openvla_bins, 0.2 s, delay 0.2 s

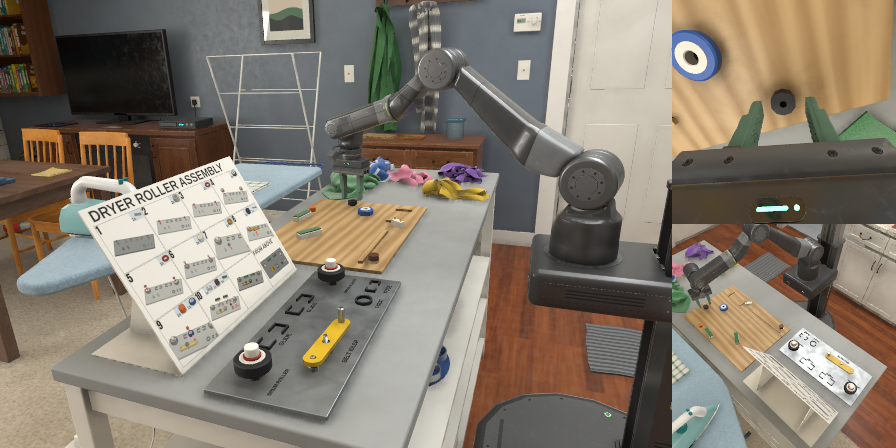R 51 -91 1601, 4 95 32, -82 -16 55, 46. Base. Camera 484, -4 -94 -33

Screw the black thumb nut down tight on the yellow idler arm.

128 131 129 128 128 128 107 128 128 128
